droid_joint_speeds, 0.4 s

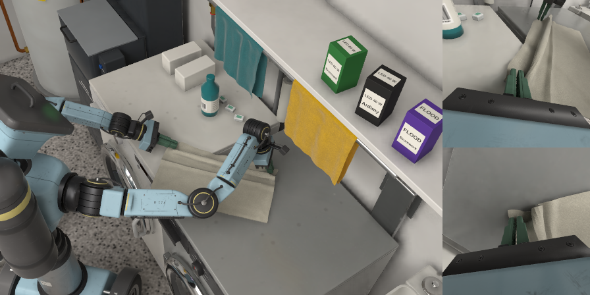R joints 44 76 -17 67 51 -102 68, 367 -736 21, 5 -31 -95, -100 4 -6, 5. L joints 92 -20 -102 67 -103 17 19, 394 -373 22, 15 -88 -45, -99 -16 -3, 4. Torso joints 116. Camera -727 -746 1422, 63 11 -77, 21 -98 3

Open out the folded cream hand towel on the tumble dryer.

[-0.89, 0.76, 0.06, 0.36, 1.07, 0.97, 0.49, 1.00, 0.02, 0.08, 0.12, 0.20, -0.87, 0.12, 0.62, 0.95, -0.006]
